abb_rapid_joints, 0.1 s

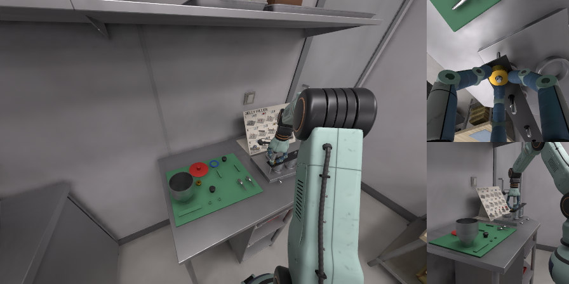R joints 46 27 91 6 57 17, 365 -376 133, 0 0 -100, 41 -91 0, 25, tips 0 -18 145, 11 19 144, -17 13 146. Torso joints 280. Base. Camera 48 167 665, 70 -39 -60, -49 -87 0
MoveAbsJ [45.5,26.8,91.1,6.4,57.0,16.9], vmax, fine, tool0;
g_MoveTo 24.6;
Set_thumb [0.0,-18.1,144.7];
Set_index [11.3,18.7,144.1];
Set_middle [-16.7,12.6,146.4];
Set_torso [280.0];
Set_base [0.0,0.0,0.0];

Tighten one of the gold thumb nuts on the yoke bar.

MoveAbsJ [45.5,27.0,90.8,6.4,57.1,23.0], vmax, fine, tool0;
g_MoveTo 10.3;
Set_thumb [0.0,-16.6,147.7];
Set_index [10.4,17.7,142.6];
Set_middle [-13.7,6.2,146.5];
Set_base [-0.1,-0.2,0.0];
